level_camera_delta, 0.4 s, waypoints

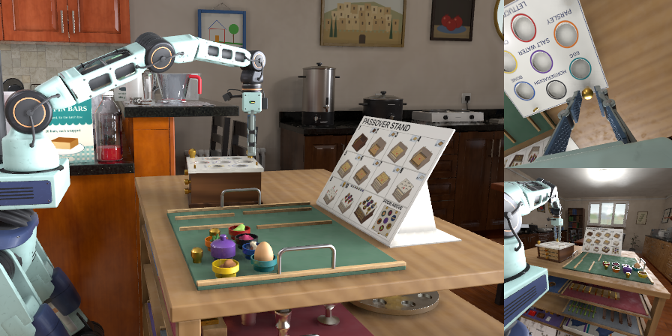R -1 227 1666, 0 100 0, -4 0 100, 33. Base. Camera 376, 0 17 98, 100 -1 0

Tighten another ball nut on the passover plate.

R500500500500500500467 B500500500
